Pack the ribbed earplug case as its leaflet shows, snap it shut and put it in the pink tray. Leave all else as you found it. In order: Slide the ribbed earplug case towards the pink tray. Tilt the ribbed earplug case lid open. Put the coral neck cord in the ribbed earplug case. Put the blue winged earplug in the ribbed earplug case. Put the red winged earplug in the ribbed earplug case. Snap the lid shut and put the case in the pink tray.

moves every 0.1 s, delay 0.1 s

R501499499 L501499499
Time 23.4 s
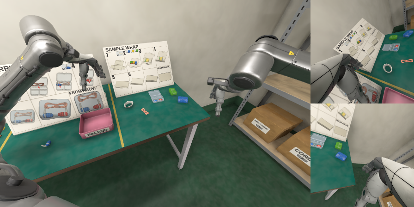C540 R563587355500600500526500596104t509490633i525612635m507613635r489613631e631541285 L427569374500600500474500404104t509510633i525388635m506387635r489387631e363571306 E516540

E510499
E535496
E568493
E598489
E614488
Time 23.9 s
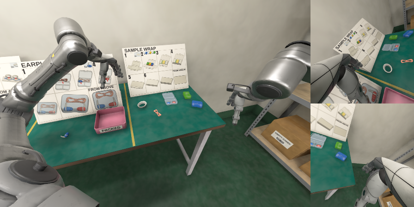C539 R578587346500600500538500592104t509490633i525612635m507613635r489613631e637541268 L445569381500600500462500408104t509510633i525388635m506387635r489387631e373571322 E523539

E613488
E593490
E559493
hold
hold
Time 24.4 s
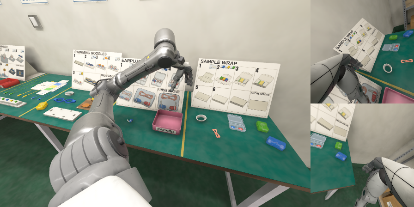C536 R626588286500600500581500558104t509490633i525612635m507613635r489613631e635542189 L532570386500600500419500442104t509510633i525388635m506387635r489387631e440572374 E555536

hold
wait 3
L499498499
R499497499 L499496499
R499491499e500493501 L499491498e501492500
R500485499e500486501 L500484498e501485500
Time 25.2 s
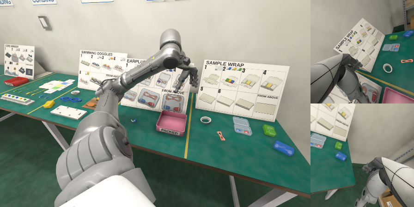C536 R627588283500600500582500557104t509490633i525612635m507613635r489613631e634542186 L535570385500600500418500443104t509510633i525388635m506387635r489387631e443572375 E556535

R500479498e500481500 L500479498e501480500
R499476498e500479501 L499475499e502478501
R499474499e500478501 L499473499e503477501
R500475499e500478501 L500475499e502477501
R500476499e500478501 L500476498e502477501
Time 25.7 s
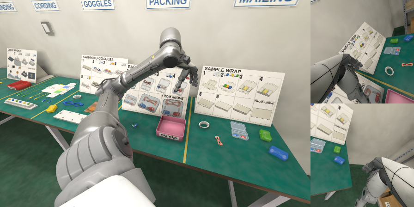C536 R627587283500600500582500557104t509490633i525612635m507613635r489613631e634542186 L535569385500600500418500443104t509510633i525388635m506387635r489387631e443571375 E556535

R500479499e500481501 L500478498e502480500
R499478499e500481501 L499478498e502480500
R499479499e500480501 L499479499e501480500
R499480498e500481500 L499480499e501480500
R500480498e500481500 L500479499e502480500
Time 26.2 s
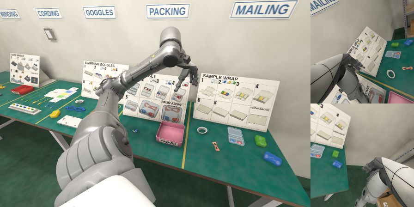C536 R627586283500600500582500557104t509490633i525612635m507613635r489613631e634540186 L535568385500600500418500443104t509510633i525388635m506387635r489387631e443570375 E556535

R500479498e500480501 L500478498e502479500
R500477499e500479501 L500477498e502478500
R500476499e500479501 L500476498e502477501
R499480499e500482501 L499479499e502481501
R499484498e500485501 L499483499e502485500
